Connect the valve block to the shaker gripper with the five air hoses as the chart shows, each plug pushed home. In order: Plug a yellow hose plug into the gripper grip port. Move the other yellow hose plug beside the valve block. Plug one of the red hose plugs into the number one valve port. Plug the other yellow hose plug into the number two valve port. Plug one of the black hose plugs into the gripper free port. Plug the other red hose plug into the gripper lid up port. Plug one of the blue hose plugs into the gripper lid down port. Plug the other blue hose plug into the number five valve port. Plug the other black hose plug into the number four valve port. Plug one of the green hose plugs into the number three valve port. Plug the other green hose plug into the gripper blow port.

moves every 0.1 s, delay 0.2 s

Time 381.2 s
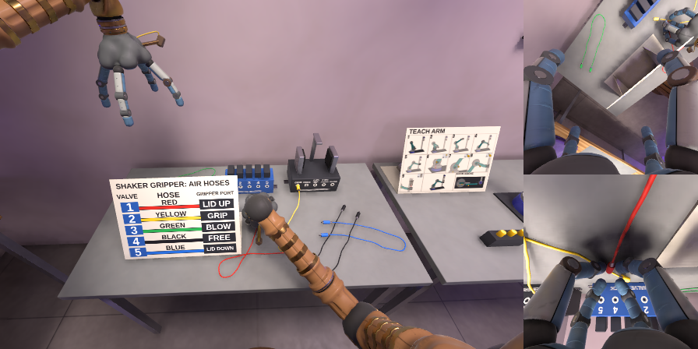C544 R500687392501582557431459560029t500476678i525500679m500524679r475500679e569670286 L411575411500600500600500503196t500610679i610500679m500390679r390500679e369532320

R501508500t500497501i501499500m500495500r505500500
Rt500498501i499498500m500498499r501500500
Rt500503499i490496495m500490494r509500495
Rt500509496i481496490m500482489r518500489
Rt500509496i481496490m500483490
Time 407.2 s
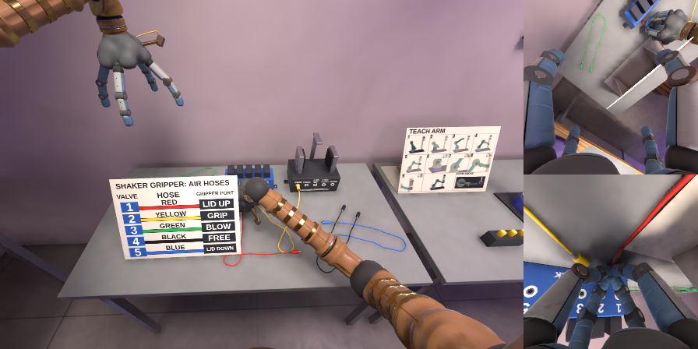C544 R478686409473580554412457519003t500487679i515500679m500510681r488500682e577657309 L411574411500600500600500503196t500610679i610500679m500390679r390500679e369532319

Ri492501498m499496496r505500495
Rt500506497i492500496m499491495r510500494
Ri492500495m500490494r511499493
Rt500506496i492500495m500486496r516499495
R501499499t500505497m500485496r517499495
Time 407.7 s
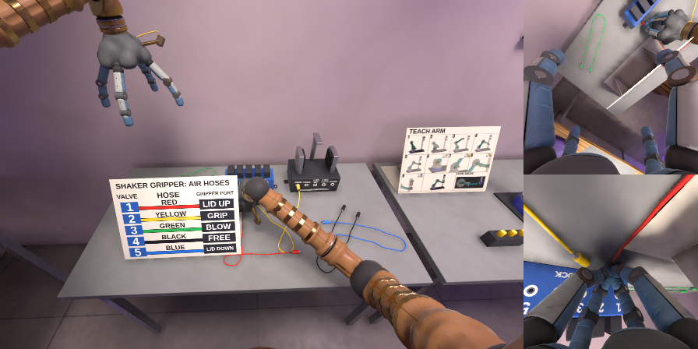C544 R478686409473580554412457519000t500491680i512500681m500510681r488501682e577657309 L411574411500600500600500503196t500610679i610500679m500390679r390500679e369532319

R501497499t500499498i498500497m500495499r507499498
R501496498t500490500i507501498m500509499r491500500
R501496498t500487499i511502499m499514497r486501497
R501496498t500490499i510502500m499515496r484501498
Rr492500496
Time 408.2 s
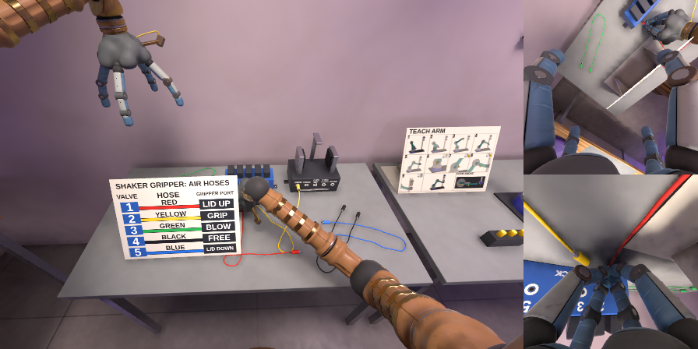C544 R479685409473580554412457519003t500486680i514498679m501509683r488499684e577657309 L411574411500600500600500503196t500610679i610500679m500390679r390500679e369532319

hold
hold
hold
R501498499502501501500t500501500i499500500m500498500r501500500
R501496500504501502500t500505500i495500500m500494500r505500500
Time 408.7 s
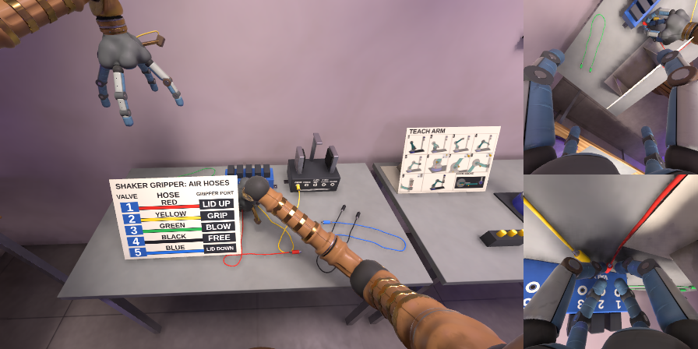C544 R479685408473580554412457519027t500477679i523500679m500523679r477500679e577656309 L411574411500600500600500503196t500610679i610500679m500390679r390500679e369532319

R501497502505501502500
R501499503506501502500t500505500i494500500m500495499r505500500
R499501504506501502500t500502499i496500498m500495498r503500498
R498502505505501502500t500505498i492500496m500491496r508500496
Rt500501500i498500499m500499499r501500499
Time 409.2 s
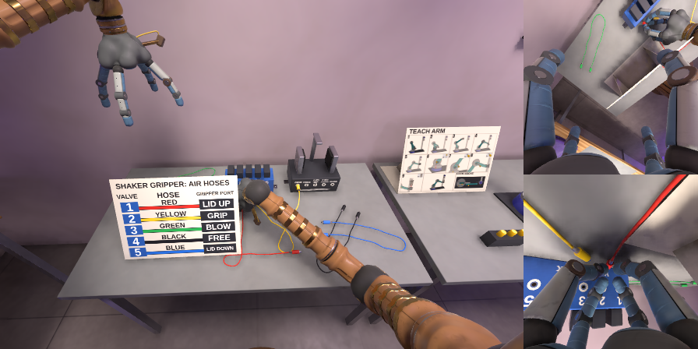C544 R478684410471575560413453517017t500482679i519500679m500518679r481500679e578659305 L411574411500600500600500503196t500610679i610500679m500390679r390500679e369532319

R501500500t500503499i496500498m500497498r504500499
Rt500504498i493500497m500494497r506500497
Rt500506497i491500496m500492496r509500496
hold
Rt500496502i506500503m500505503r495501503
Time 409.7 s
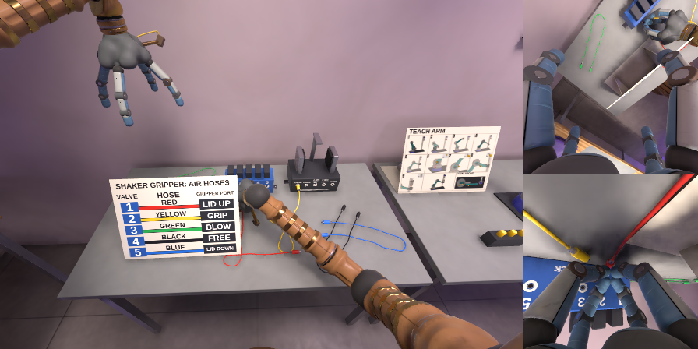C544 R478685412471572563414451516006t500486677i512500676m500512676r487500676e577660304 L411574411500600500600500503196t500610679i610500679m500390679r390500679e369532319

hold
R500500500t500497502
Ri502500501r498500501
R501500500
R501501499
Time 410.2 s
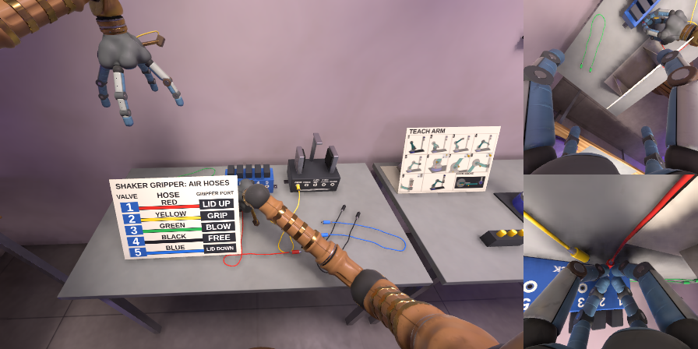C544 R478685412471572563414451516013t500483679i516500679m500515679r484500678e577660304 L411574411500600500600500503196t500610679i610500679m500390679r390500679e369532319

R501501499
R501500500
R501501500
hold
R501501499
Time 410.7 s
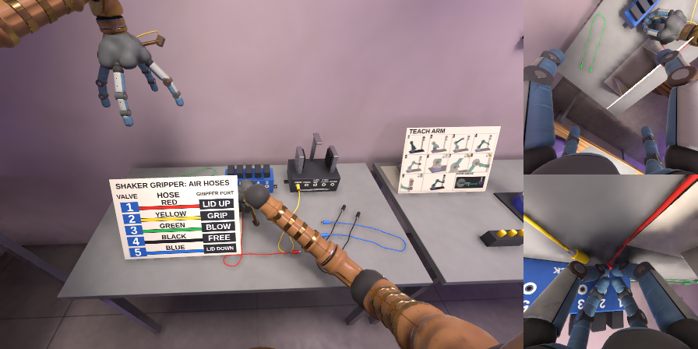C544 R478686412471572563414451516013t500483679i516500679m500516679r484500678e577660304 L411574411500600500600500503196t500610679i610500679m500390679r390500679e369532319

R501502499
R501499499
hold
hold
hold
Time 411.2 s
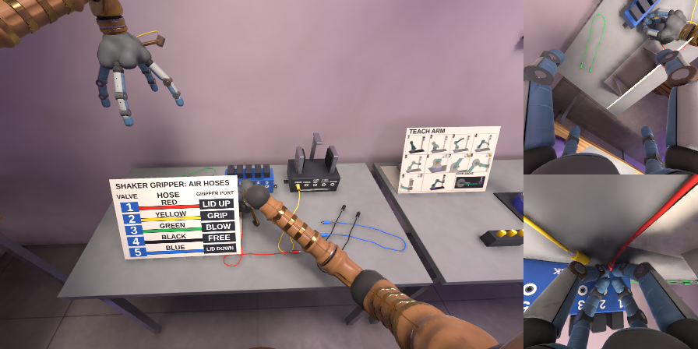C544 R478686412471572563414451516013t500484679i516501679m500516679r484500678e577660304 L411574411500600500600500503196t500610679i610500679m500390679r390500679e369532319

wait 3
R501500498t500499500i501498500
R503500496
R504499494i501498501
R505500493500499501500
R506500493
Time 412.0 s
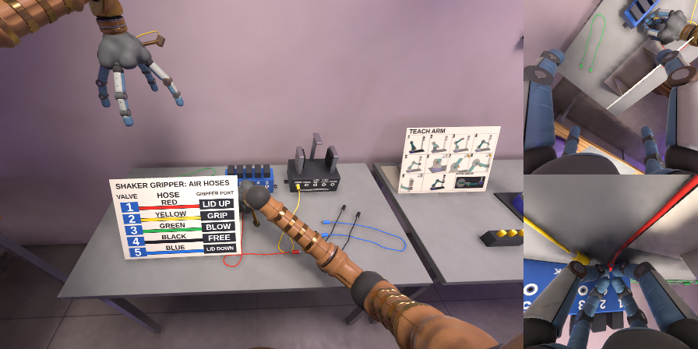C544 R478686411471572563414451516013t500483679i516500678m500516679r484500678e577661303 L411574411500600500600500503196t500610679i610500679m500390679r390500679e369532319

R506500493500498500500
R506500493
R506500492500499500500
R507500493500499500500
R507500493500499500500i502498500
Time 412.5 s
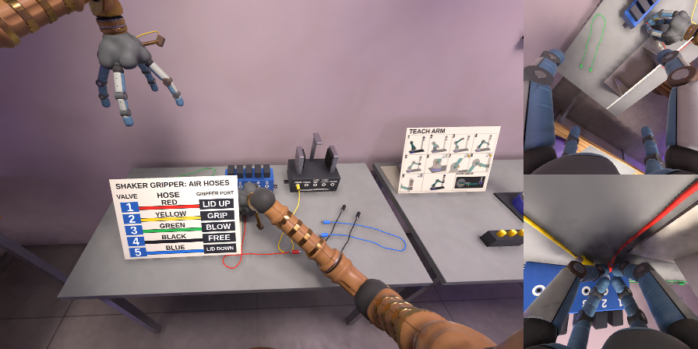C544 R481686407469572562414451514013t500483679i516500679m500516679r484500678e579664297 L411574411500600500600500503196t500610679i610500679m500390679r390500679e369532319

R506500493500499500500t500501500
R506500493500498500500
R507500493
R507500493500499500500
R506500493500499500500
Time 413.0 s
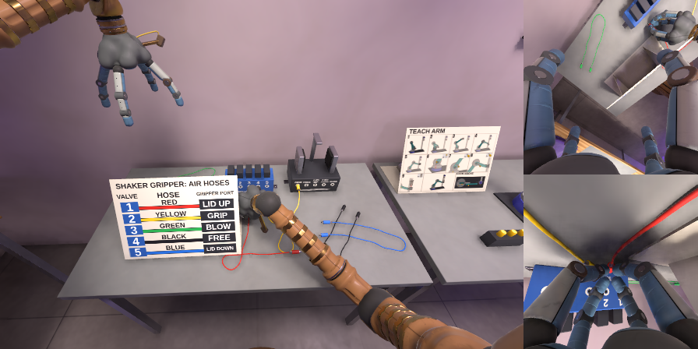C544 R484686404467572562414450511013t500483679i517500679m500516679r484500678e581665293 L411574411500600500600500503196t500610679i610500679m500390679r390500679e369532320

R506500493500499500500i500497500
R507500493500499500500
R507500493500499500500
R506500493500499500500
R506500493500499500500
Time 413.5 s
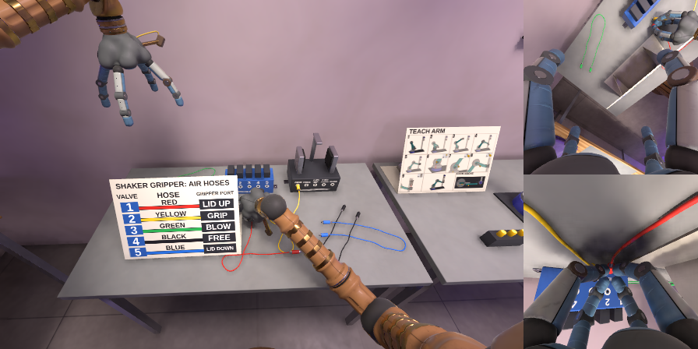C544 R487686400466571561414450509012t500484679i517501679m500516679r484500678e582668287 L411574411500600500600500503196t500610679i610500679m500390679r390500679e369532320

R507500494500499500500i499497500
R507500493500498500500i499497500
R508500493t500499501i499496501
R508500494
R506500495499499500500
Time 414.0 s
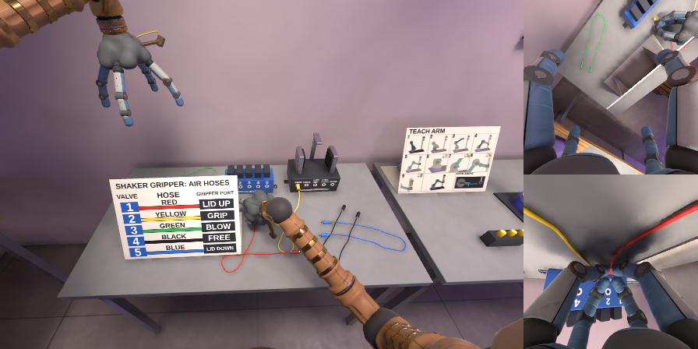C544 R490686397464571560414450507012t500484679i517500679m500516679r484500678e582670282 L411574411500600500600500503196t500610679i610500679m500390679r390500679e369532320

R505501496
R503501497t500501499
hold
Ri500497499
Ri500498499
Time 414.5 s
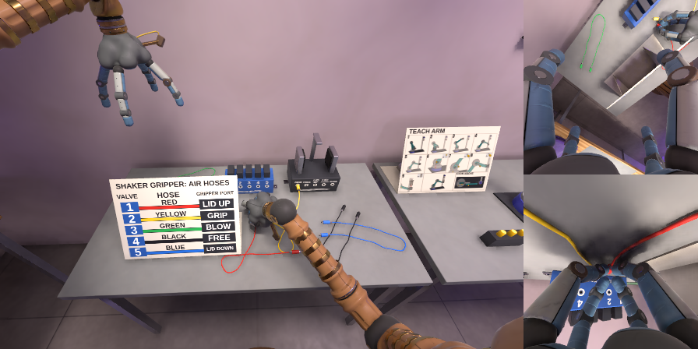C544 R492686395463572559414450507013t500483679i516499680m500516679r484500678e582671279 L411574411500600500600500503196t500610679i610500679m500390679r390500679e369532320

hold
R501499499t500499499i502499499m500502500r498500500
R501498499t500492499i508499499m500508500r493500500
R501496499t500490499i510499499m500509500r492500500
R501496499499500499500t500493501i508501501
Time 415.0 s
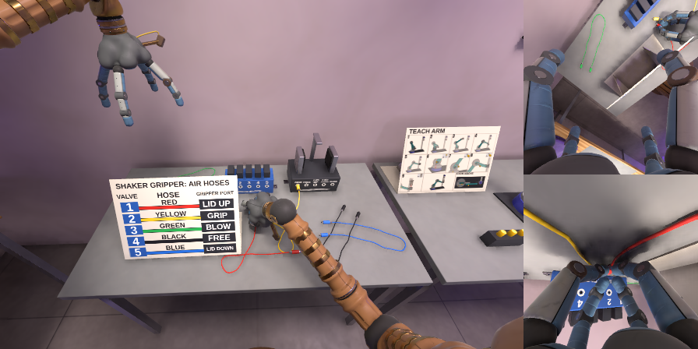C544 R492686395463572559414450507015t500482678i517498678m500517679r483500678e582671279 L411574411500600500600500503196t500610679i610500679m500390679r390500679e369532320

R501497500498499498500t500498501i503502501
R500498500497499497500t500501501i500502501
R500497501496500497500
R499497501495500497500
R499498501495500497500
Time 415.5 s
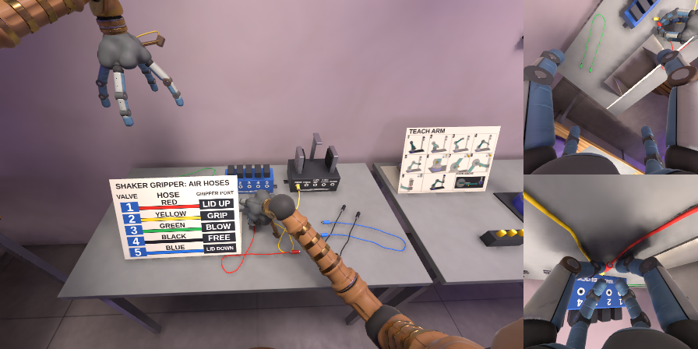C544 R492685396466575556412454508031t500475679i526500679m500525679r475500678e584669284 L411574411500600500600500503196t500610679i610500679m500390679r390500679e369532320

R500498501496500497500
R500498500497499498500
hold
hold
hold
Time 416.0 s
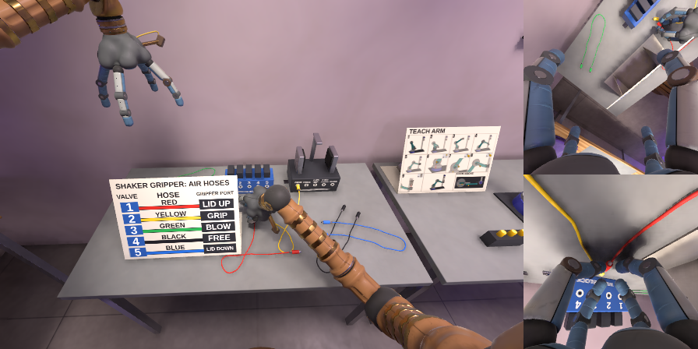C544 R492685396469581550410459511030t500475679i525500679m500525679r475500678e585664293 L411574411500600500600500503196t500610679i610500679m500390679r390500679e369532319

R500500499500502500500
R500501500500504500500
R500501501500506500500
R501500502500507500500
R500500502500508500500
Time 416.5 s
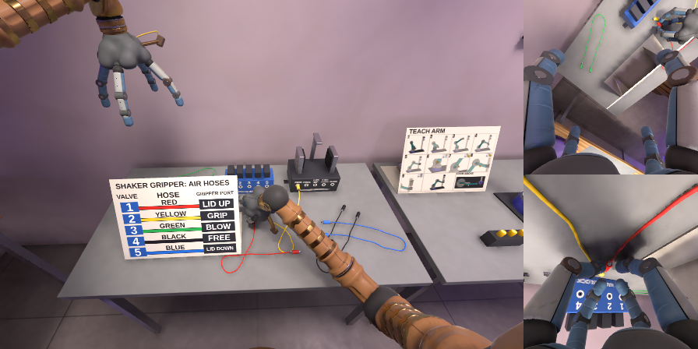C544 R491685397471581551410459515030t500475679i525500679m500525679r475500678e584664294 L411574411500600500600500503196t500610679i610500679m500390679r390500679e369532319

R500501502500508500500
R500501502500508501500
R500501502500508501500
R501500502501507500500
R501500501501505500500
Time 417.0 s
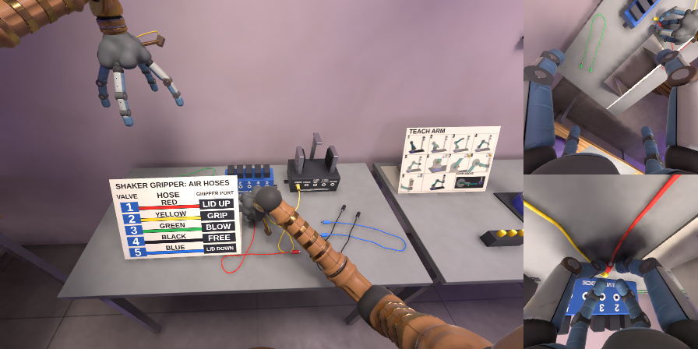C544 R491686398479581555414458528030t500475679i525500679m500525679r475500678e580665295 L411574411500600500600500503196t500610679i610500679m500390679r390500679e369532319

hold
hold
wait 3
R500500499
R500501499
R501502499
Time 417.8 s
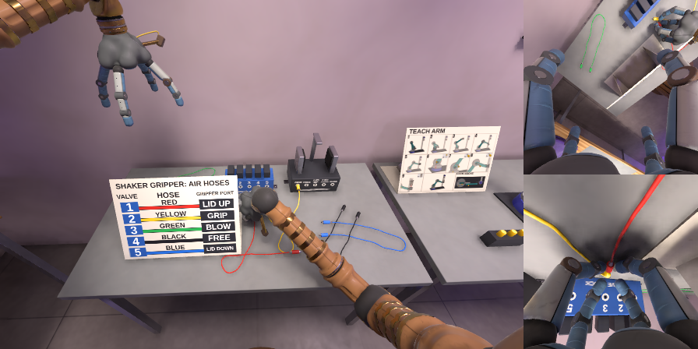C544 R491686399482581556415458533030t500475679i525500679m500525679r475500678e579665295 L411574411500600500600500503196t500610679i610500679m500390679r390500679e369532319

R501502499
R501499499
hold
Rt500498500
Rt500498500
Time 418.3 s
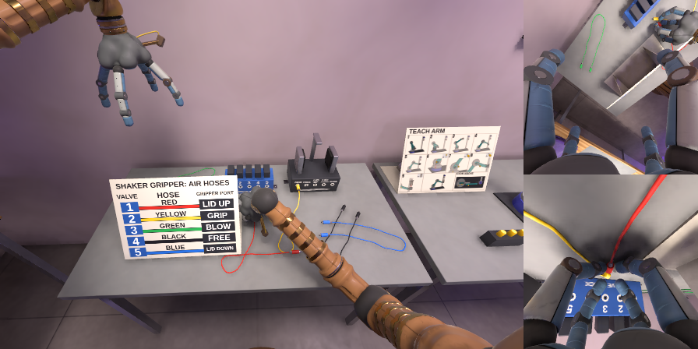C544 R491687399482581556415458533029t500476679i525500679m500525679r475500678e578665295 L411574411500600500600500503196t500610679i610500679m500390679r390500679e369532320

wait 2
R501500499t500498501
R501502499t500503501i495500500m500495500r504500500
R501505499
R500506499t500504501i495500500m500495500r504500500
R500507499t500497501i500499500m500496500r505500500
Rt500501499i493498497m500493497r506500497
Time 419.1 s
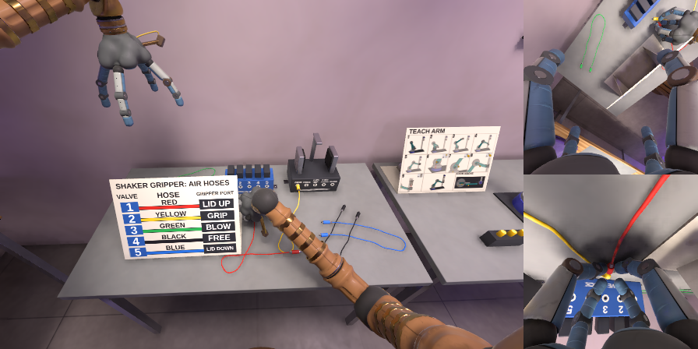C544 R491687399482581557415458533021t500481678i521501679m500521679r478500679e578665294 L411574411500600500600500503196t500610679i610500679m500390679r390500679e369532320

R499505499499500500500t500505497i486496492m500487492r513500492
Rt500503499i490497495m500492495r507500495
Rt500499501i495496498m500501500r499500500
R500503499
hold
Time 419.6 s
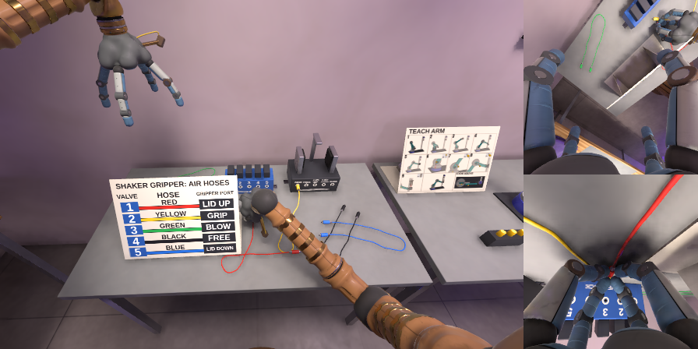C544 R491688399483581556415459533007t500485675i518505677m500511674r488499674e578665295 L411575411500600500600500503196t500610679i610500679m500390679r390500679e369533320

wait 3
R500502499
R500501499
hold
R501500499
R501499499
R501499499
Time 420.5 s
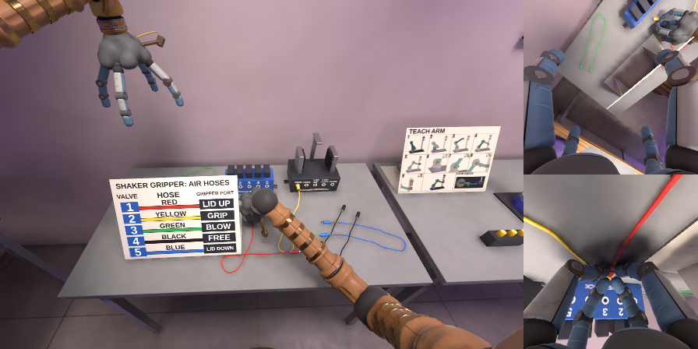C544 R491688399482581556415459533011t500484676i519504678m500514675r485500675e578665295 L411574411500600500600500503196t500610679i610500679m500390679r390500679e369532320

R501497499
R501495499
R500494499t500502499i494497497m500499500r501500500
R500495499t500504498i494497496m500498499r502500499
R501495499i493497497m500497499r503500499
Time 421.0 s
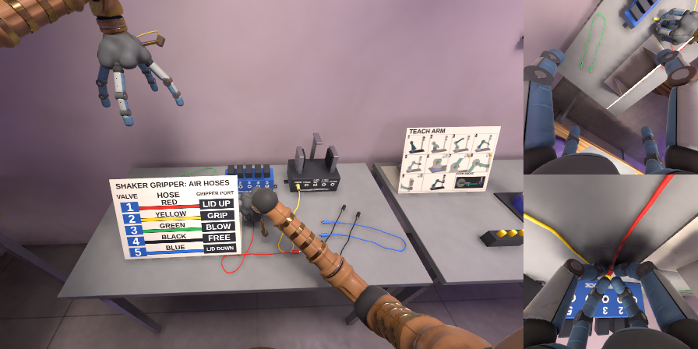C544 R492687399482581556415459533014t500481678i518503678m500514675r485500675e578665295 L411574411500600500600500503196t500610679i610500679m500390679r390500679e369532320

R502495499
hold
Rt500505498i494497497
R501499500
hold
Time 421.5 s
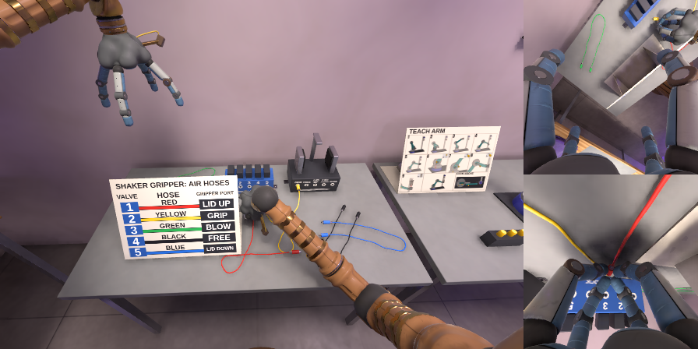C544 R492685399482581556415458533012t500481678i516503677m500512675r487500675e578664296 L411574411500600500600500503196t500610679i610500679m500390679r390500679e369532319

R501499499
hold
R502497499500500501500
R505493499501501503500
R508489500501501506500
R512485502501501509500
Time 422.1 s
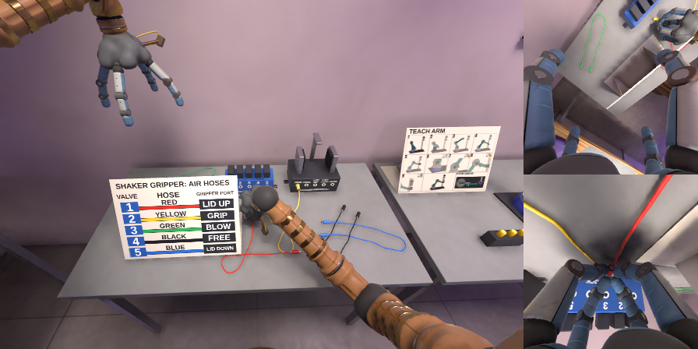C544 R492684399482581556415458533011t500482678i516503677m500512675r487500675e579664296 L411574411500600500600500503196t500610679i610500679m500390679r390500679e369532319

R515484503501501511500
R515485503501502511500
R516487504501502511500
R517489505501501511500
R518489505501501511500
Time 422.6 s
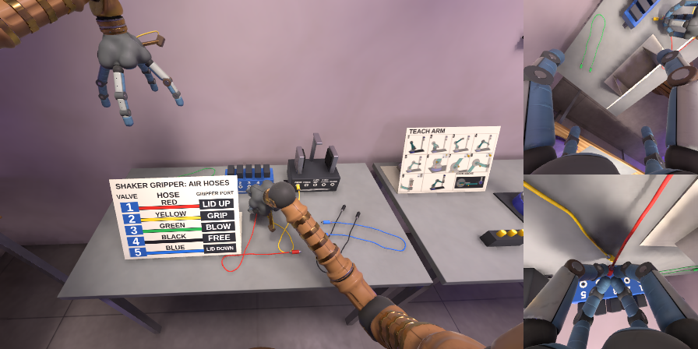C544 R497677401470576558425444535011t500482678i516503677m500512675r487500675e580668288 L411574411500600500600500503196t500610679i610500679m500390679r390500679e369532320

R519489504502502511500e504505485
R520489504502502511500
R521490505501501511500
R521490507501501511500
R521492508501502511500
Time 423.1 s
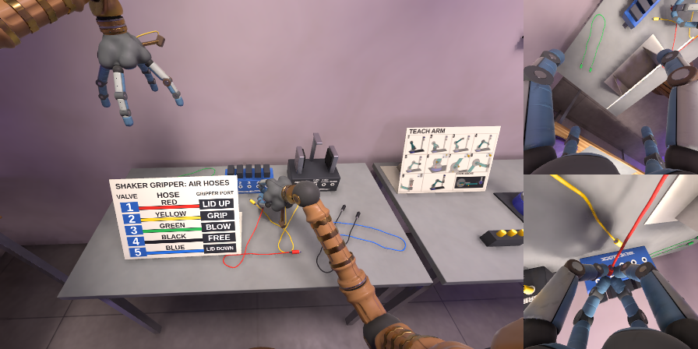C544 R508670404456566561441428535011t500482678i516503677m500512675r487500675e582671278 L411574411500600500600500503196t500610679i610500679m500390679r390500679e369532320

R519494509501502511500
R516495510501502511500
R513495511502501510500
R511497513502501510500
R510498516501502510500
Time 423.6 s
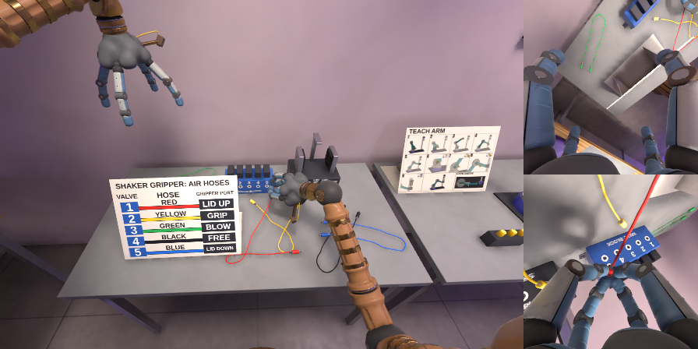C544 R516666409446556563456417536011t500482678i516503677m500512675r487500675e582672274 L411574411500600500600500503196t500610679i610500679m500390679r390500679e369532320

R509499518501502509500t500505497i493497496m500497498r503500499
R508499518501501509500
R506498518501501508500t500507497i491496495m500495498r504500498
R504497516501501505500t500508496i489496494m500494497r505501497
R501498511t500506497i491496495m500496498r503501498
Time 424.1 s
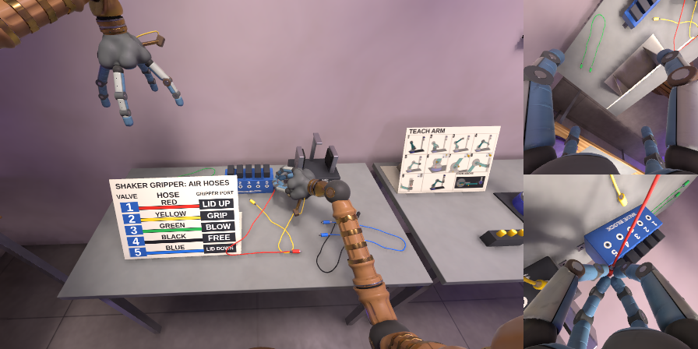C544 R521665418439544565473410535010t500482677i516504677m500512674r488499674e585671277 L411574411500600500600500503196t500610679i610500679m500390679r390500679e369532320

R501499507t500504498i493496497m500499500r501501500
Rt500503498i494496497m499500500r499501500
hold
R501499499t500504498m500499499r501501500
hold
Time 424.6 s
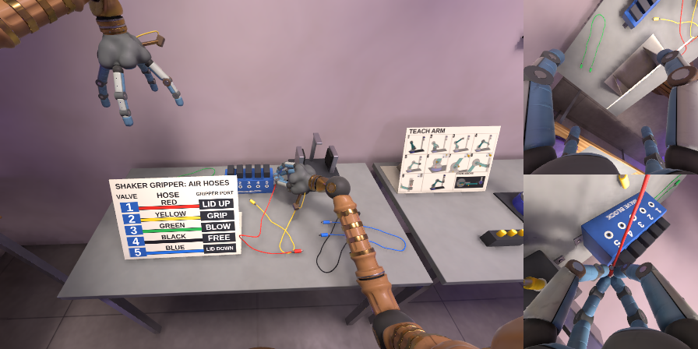C544 R522665425437541566477409535009t500483677i516504677m500511675r488499675e588669281 L411574411500600500600500503196t500610679i610500679m500390679r390500679e369532319

hold
hold
hold
hold
hold
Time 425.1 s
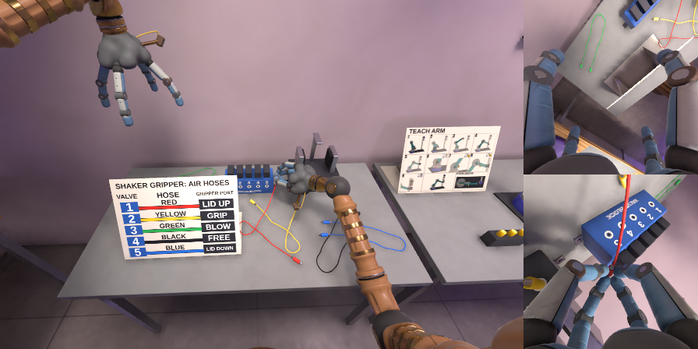C544 R522665425437541566477409535009t500483678i516504677m500511675r488499675e588669281 L411574411500600500600500503196t500610679i610500679m500390679r390500679e369532319

R500501499
R499502500
R498502501
R498501501
R498500500
R499500499
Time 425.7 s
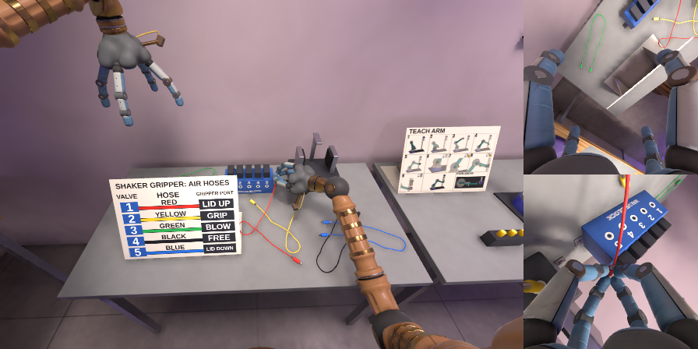C544 R521666425437541566477409535009t500483678i516504677m500511675r488499675e587669281 L411574411500600500600500503196t500610679i610500679m500390679r390500679e369532319

R500500498
hold
R500500499
R499501499
R499501499
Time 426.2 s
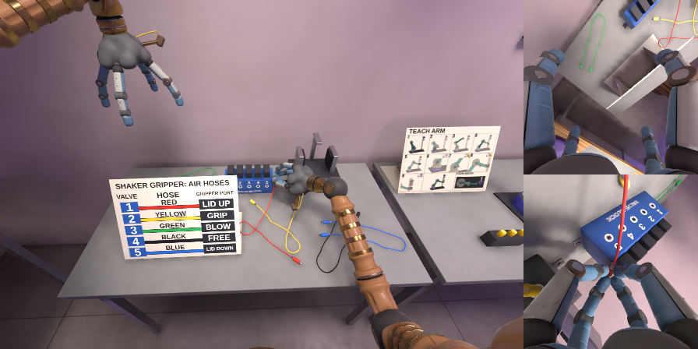C544 R520666425437541566477409535009t500483678i516504677m500511675r488499675e587669281 L411574411500600500600500503196t500610679i610500679m500390679r390500679e369532319

R499500499
R499500499
R499500499
R501499499t500505498i492496497m500497499r502501499
Rt500506497i491496496m500495498r504501498
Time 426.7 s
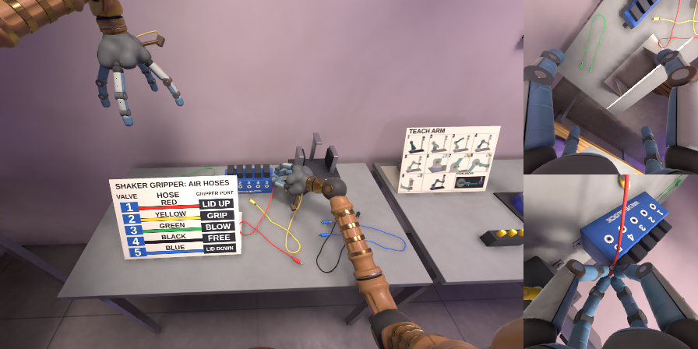C544 R519667425437541566477409535009t500483677i516504677m500511675r488499675e587669281 L411574411500600500600500503196t500610679i610500679m500390679r390500679e369532319

hold
R500499499t500507497i490496495r504501498
hold
hold
Rt500504497i493495496m500498499r501501499
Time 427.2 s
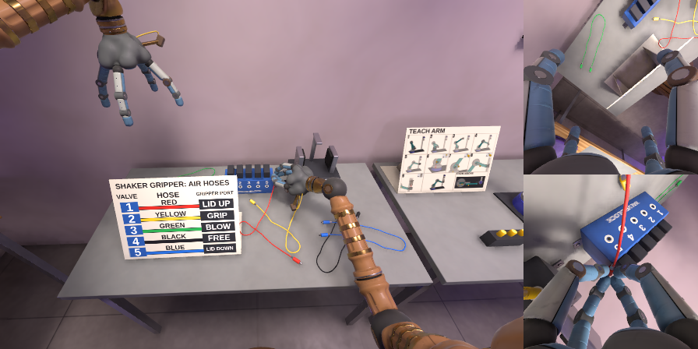C544 R520667425437541566477409535007t500484678i515505677m500510675r489499675e587669281 L411574411500600500600500503196t500610679i610500679m500390679r390500679e369532319

R500499499t500502499i496495498m500501501r498501501
R499499500i497495499m500502501
R498500500
R498501499i495496497m500499499r501501499
R498502499t500504498i494495497r502501499
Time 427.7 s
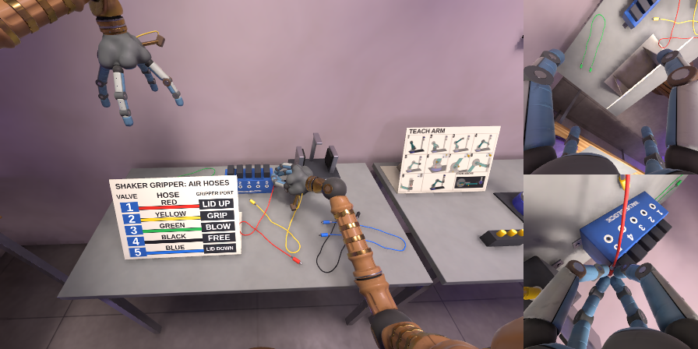C544 R519667425437541566477409535009t500483678i516504678m500512676r487499676e587669281 L411574411500600500600500503196t500610679i610500679m500390679r390500679e369532320

R498502499i493495497m500497499
R498502499t500505497i492495496m500496498r504501498
R498502499t500505497i491495495m500495497r505501497
R497503499i491494495
Rt500505497i490494495m500494497r505501497
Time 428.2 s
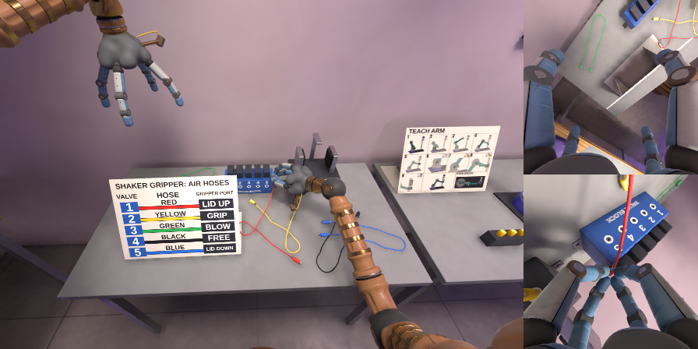C544 R519667426437541566477409534008t500484677i515506677m500512676r488499675e586669282 L411574411500600500600500503196t500610679i610500679m500390679r390500679e369532320

Rt500507497i488494494m501492496r507501496
Rt500508496i486493492m501491494r509501495
Rt500507496
Rt500505497i489493494m500494496r506501497
Rt500504498i491493496m500497498r503502498
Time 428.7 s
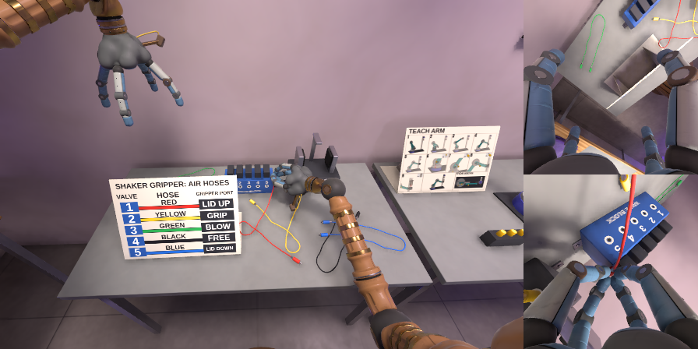C544 R519667426437541566477409534005t500486677i515507677m500510675r489499674e586669281 L411574411500600500600500503196t500610679i610500679m500390679r390500679e369532320

R497502499t500502499i493493497m500499500r501502500
Rt500501499i495493498m501500500r500502500
R496503499i496493498m501500500r499501500
Rt500501500i497493499m501501501r499501501
R496503499t500500501r499501501
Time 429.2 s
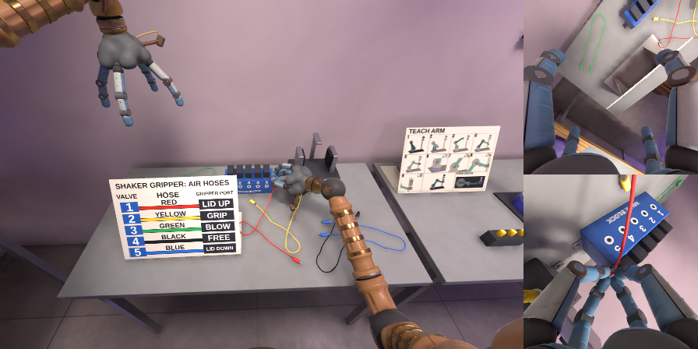C544 R519667426437541567477409534006t500485677i515507677m499511675r488499675e586669282 L411574411500600500600500503196t500610679i610500679m500390679r390500679e368532320

R495504499m501501501r499501501
Rt500499500i498493499
hold
R494504499m501501500r499500500
R494505499
hold
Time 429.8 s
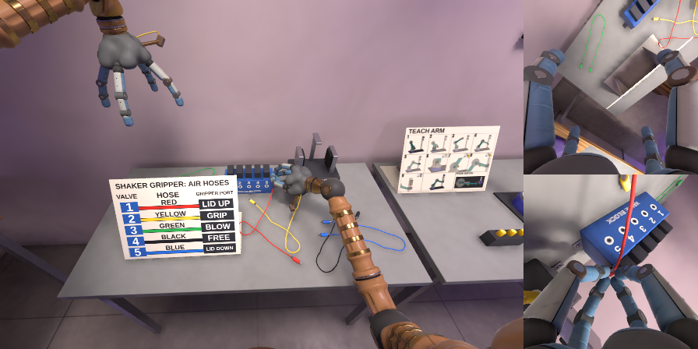C544 R518668426437541567477409534009t500485677i515508677m499513677r486500676e586669282 L411574411500600500600500503196t500610679i610500679m500390679r390500679e368532320

Ri498491500
hold
hold
Rt500503499i493491497m501495497r504500498
Rt500509495i485491492m501487492r512500493
Rt500515492i477491486m501479487r520500488
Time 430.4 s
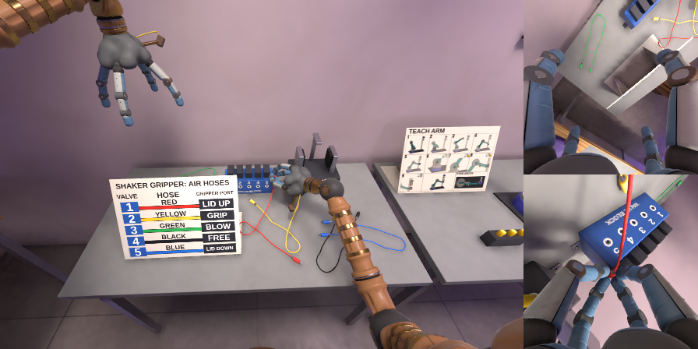C544 R518668426437541567477409534011t500484677i516509677m499514677r486500676e586669282 L411574411500600500600500503196t500610679i610500679m500390679r390500679e369533320

hold
Rt500513492r516501489
Rt500511493i480491488m501484490r513501491
Ri481491489m501485491r512501492
hold
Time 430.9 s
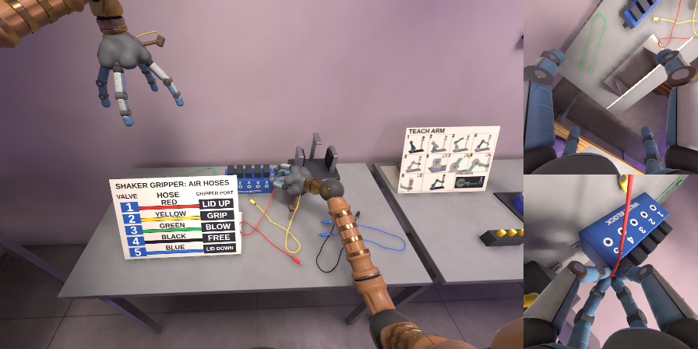C544 R518668426438540567477409534006t500486676i515509676m499511675r490499674e586669281 L411574411500600500600500503196t500610679i610500679m500390679r390500679e369533320

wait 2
R499503499
hold
R500502499
R501501498
R501500499t500512493i479491488m501484490r514501491
R502500499i478491487m501483489
R503499498t500514492i477492486m501482488r516502490
